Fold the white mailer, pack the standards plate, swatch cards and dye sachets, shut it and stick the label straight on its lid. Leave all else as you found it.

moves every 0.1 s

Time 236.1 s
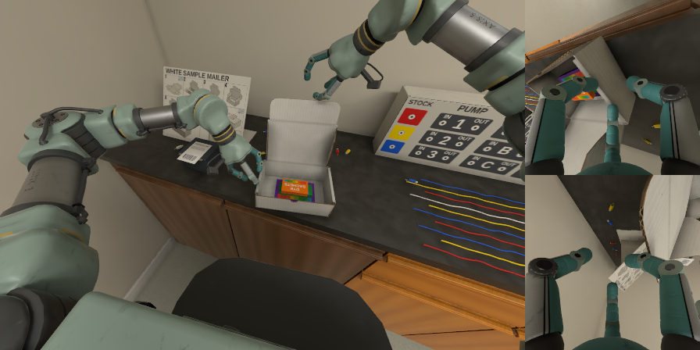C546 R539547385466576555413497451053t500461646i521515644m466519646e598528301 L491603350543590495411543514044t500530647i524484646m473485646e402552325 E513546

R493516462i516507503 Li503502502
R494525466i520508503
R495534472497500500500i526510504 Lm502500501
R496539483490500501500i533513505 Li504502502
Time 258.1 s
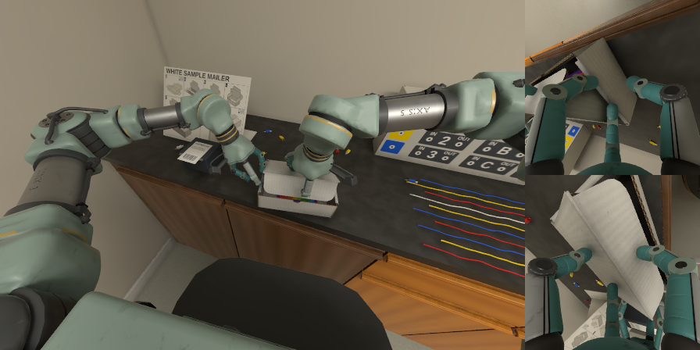C546 R530591339507592539407520469067t500459647i539522647m465520646e594525302 L493602349544590493412544516045t500530647i527485647m474485647e404552327 E513546

Ri495498500
hold
Ri494497499 Li506501502
R501502500502500500500i493497499
R501505499504500500500e499499500
R500508497506500499500e499500501
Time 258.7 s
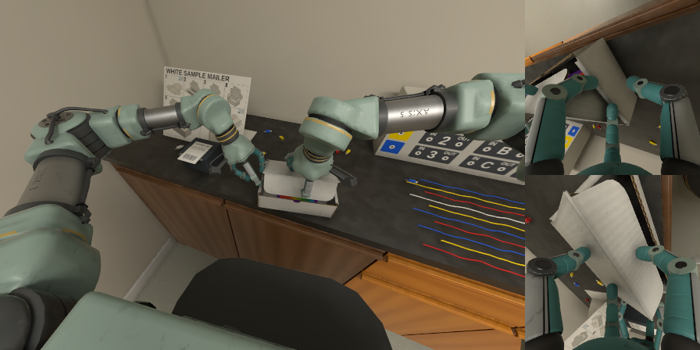C546 R530592339507591540407521469068t500458647i538521646m464520647e594525302 L493602349544590493412544516045t500530647i527485647m474485647e404552327 E513546

R500509495507500499500i493497500
R500508495506500499500m501501500
R501505497 Lm496500501
Ri493498499
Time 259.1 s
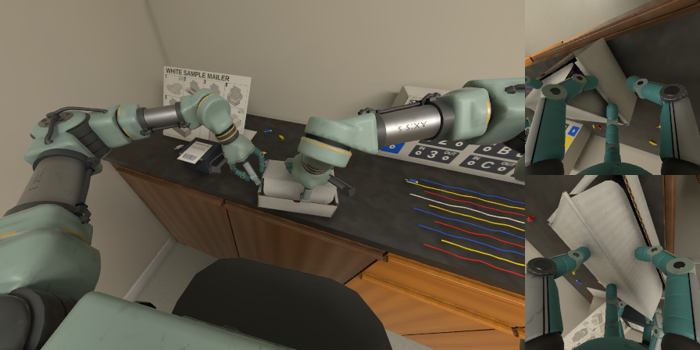C546 R529594337508588546407524471068t500458647i537521647m462519647e593525303 L493602349544590493412544516045t500530647i527485647m474485647e404552327 E513546

Rm503502500
hold
Rm504503500 Li505501502
R500500499497500501500t500498500i496499500m501504500
R499500497490500502500t500497499i496499499
R497502494483500503500t500496499i497500499m500506499
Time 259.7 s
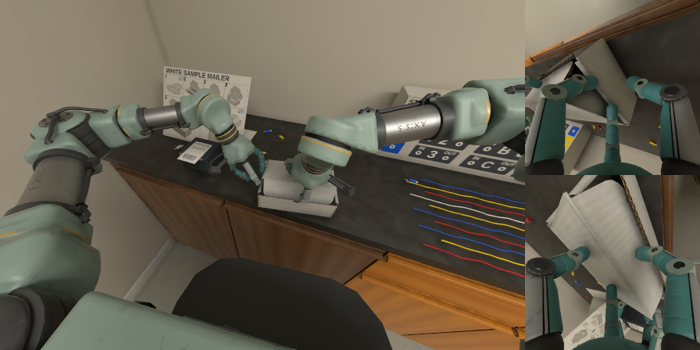C546 R529594337507590543407522470070t500457647i537521647m462520647e594525303 L493602349544590493412544516045t500530647i527485646m473485646e404552327 E513546

R497504492479500503500t500498500i497500499
R496507488477499504500i502501500m502506500
R497510486477499504500i504501500
R498512485479499504500i505501500
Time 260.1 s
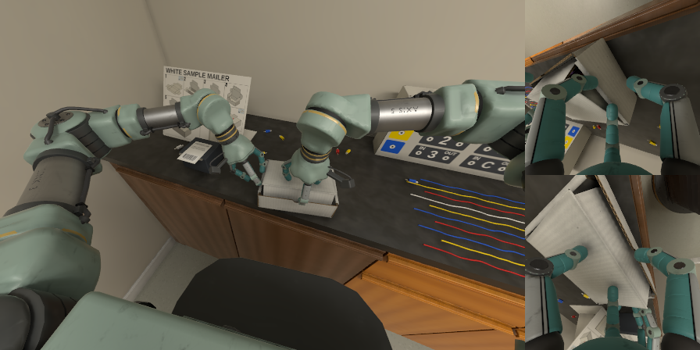C546 R528596333503598518407509466073t500455647i536521646m460524646e594529303 L493602349544590493412544516045t500530647i527485646m474484646e404552326 E513546

R499515486482500503500
R500514489487500502500
R500509493m502500500 Lm497501502
Rm502499501
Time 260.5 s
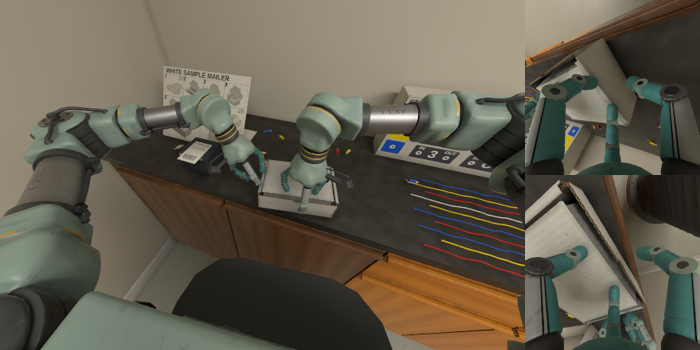C546 R527601328500600501406501465075t500455647i539522646m461526646e594534305 L493602349544590493412544516045t500530647i527485646m474484646e404552326 E513546

Rm502498501
Ri500500501 Li504501502
Rm501497500
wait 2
R503481501m501497500 L496487499501502503500
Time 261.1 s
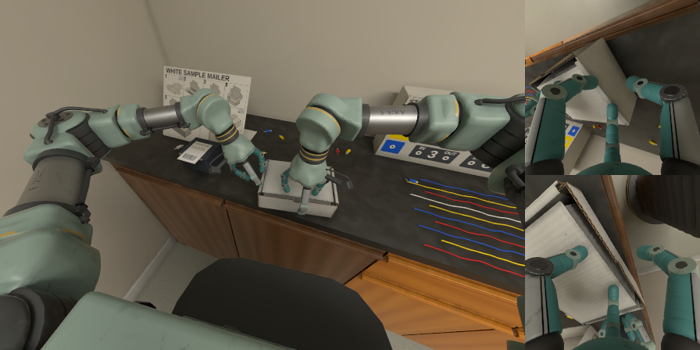C546 R527601328500600501406500465074t500455647i539522647m462524647e594534305 L493602349544590493412544516045t500530647i527485647m474485647e404552326 E513546

R505462503500501501500t500504500i497499500m503496500 L489467501502505504500i503502502
R513450511500505503500t500508499i490494498m510493498 L480456504508513508500m498502501
R521453517499509506500t500518496i477487493m521488493 L474459505513523513500i497500499m502500499
R531460525499512508500t500504500i497498500m502499500 L472472506517530516500i496499498m503500498
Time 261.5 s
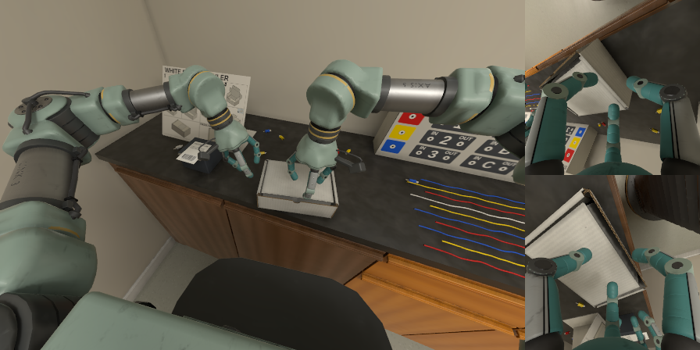C546 R530588331497600500405498469052t500464645i529517645m472516645e596526300 L487591350536593495412535531047t500530647i529486648m471486648e402542324 E513546

R537465530499513509500t500508499i492495498m509495498 L473481508517533517500t500499500i496499499m504500499
R541469533499514510500t500498502i506503503m495503503 L474487509517533517500i497500499
R541471534499514510500t500505499i493496499m507496499 L475489508518532518500t500499500
R541471533500514510500t500500501i501501502m498501502 L475489507518532518500
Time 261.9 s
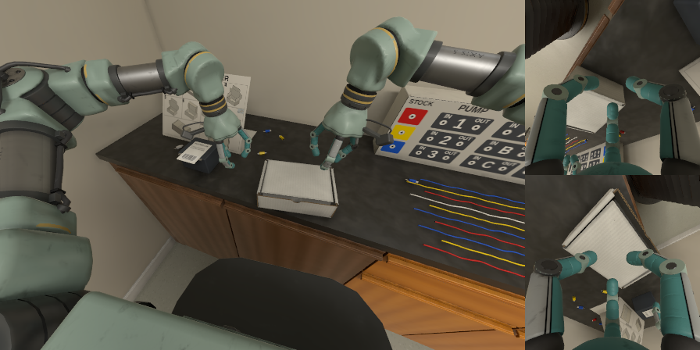C546 R543576343485599500402485486044t500468646i526515645m475514645e604524295 L476585354515599505428508569042t500529647i525486647m475486647e403531323 E513546

R540470532500514509500t500504499i495497499m505497499 L474489506518533517500t500499500i499501500m502501500
R540470531500514509500t500514496i484491493m516491493 L473488505518533517500t500499500i499500500m501500500e494476488
R539470531499515509500t500503501i498499501m502499501 L472489504518533517500i499500500m502501500
R539470532499515509500t500500502i500500503m499500503 L472489505518532517500t500499500i499500500m501500500
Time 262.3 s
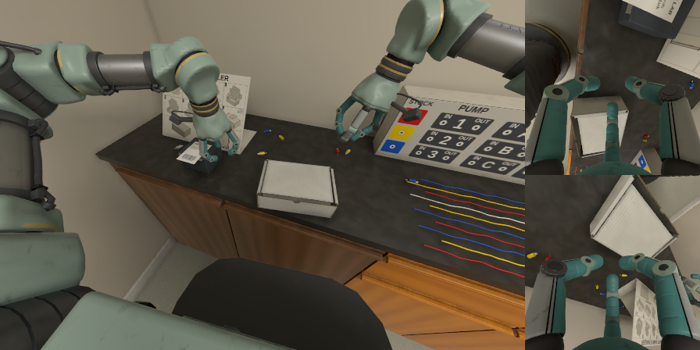C546 R556566355474597502404474503022t500478644i515509642m485509642e606523293 L467582357500597524462478590040t500528647i524486647m476486647e400523318 E513546

R537471530500514509500t500499503m495503504 L472491506517532517500m502501500
R526479521500509506500t500503499i496498499m504498499 L472491506517532517500t500499500m500500499
Rt500514494i483490491m517490491 L472491506517533517500t500499500
Rt500502499i496498498m503498499 L472490506518533517500
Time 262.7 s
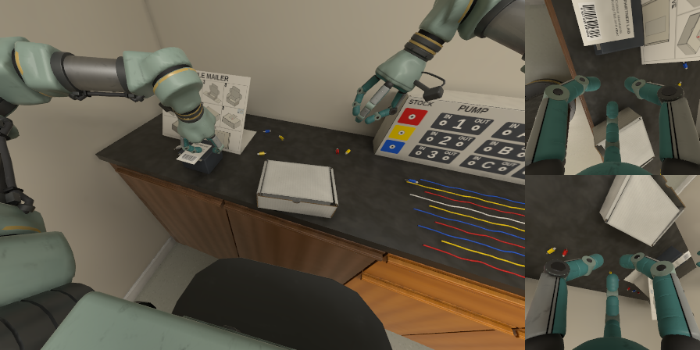C546 R566558364466594505407466515025t500477645i517510645m483510645e603521294 L458579360495590543500457590038t500527647i524486647m477487647e393520311 E513546

Rt500506499i492496497m507496497 L471490506518533517500t500499500i499501500m500501500
Rt500494504i510506505m490506505 L472491506518532517500t500495498i494503498m505503498
L472491507518532516500t500499500i499501500m501500501
L472491507518532516500
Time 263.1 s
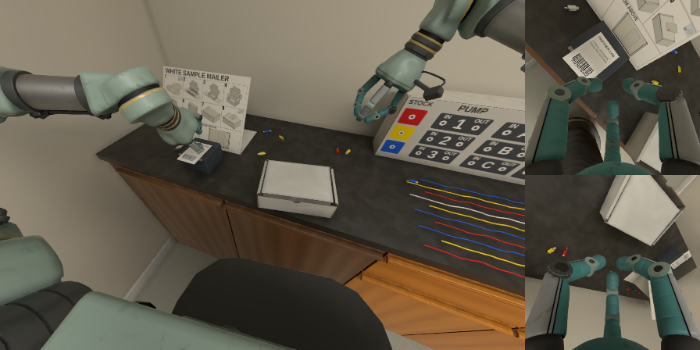C546 R566558364467594505407466515017t500481645i513508644m486508644e604521294 L449576363499578563544444570032t500524646i521488646m479488645e381524301 E513546

L472490507518533517500m498499501
Rt500499500 L472490507518533517500t500499500i500500501m500501500
L472491507518533517500t500499500i499500500m501501500
R501499498 L471491508518533517500t500496499i495503498m506503498
